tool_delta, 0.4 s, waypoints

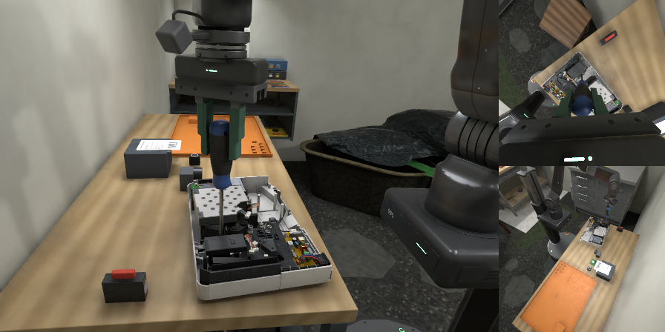R -33 152 397, 1 100 0, -92 1 38, 33. Camera 379, 2 41 91, 100 -5 0

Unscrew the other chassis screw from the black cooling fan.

R499500502500499399467
